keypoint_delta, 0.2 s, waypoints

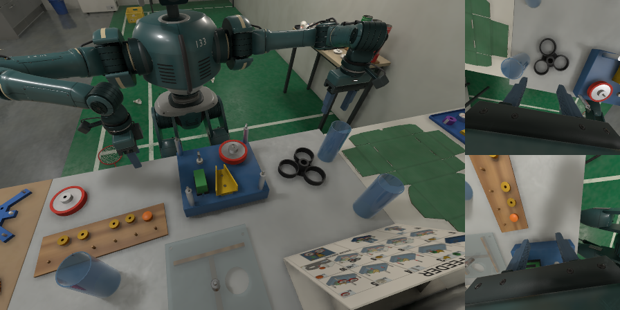R -293 495 417, 0 100 0, -37 0 93, 52. L 328 400 546, 0 100 0, -97 0 -26, 60. Base. Camera 693, 1 76 65, 100 -1 0

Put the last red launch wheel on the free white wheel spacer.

R454507488499500499499500499 L500501500500499500500499500 B500500500
